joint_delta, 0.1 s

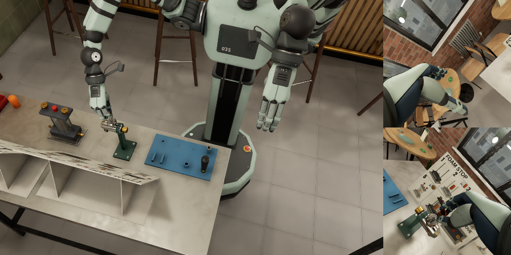R joints 154 31 -32 110 -29 -15 -43, 464 -377 234, -2 18 -98, 97 25 2, 11, tips 13 27 105, 21 50 106, 5 49 105, -8 37 47. L joints 156 5 43 65 62 -45 -32, 551 112 552, 0 0 -100, -100 0 0, 81, tips 13 10 103, 18 -89 104, 3 -89 105, -11 -90 102. Torso joints 833. Base. Camera 1042 43 1126, -56 -12 -82, -27 96 4

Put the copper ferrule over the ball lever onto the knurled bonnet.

R493502503500500507497489t503518494i497487495m500494497r500500500 L500500500500500500500500 B500500500
